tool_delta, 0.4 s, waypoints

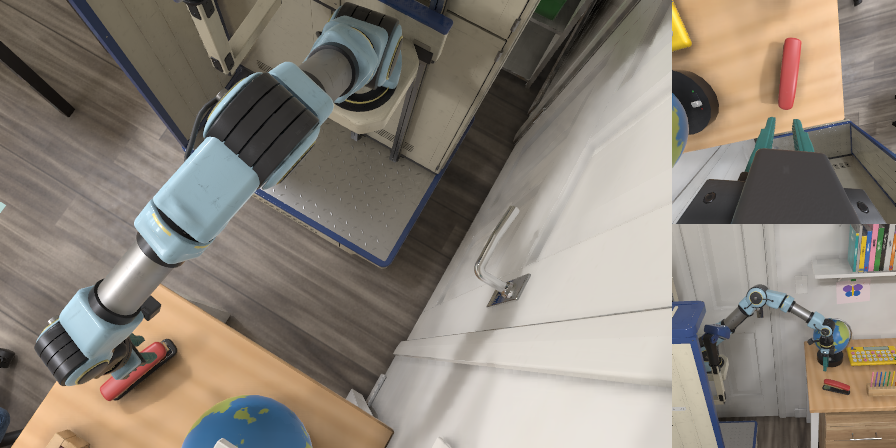R -325 931 -1, 0 100 0, -65 0 76, 24. Camera 1818, 0 97 22, 100 0 0

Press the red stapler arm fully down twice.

R472500453499500500547
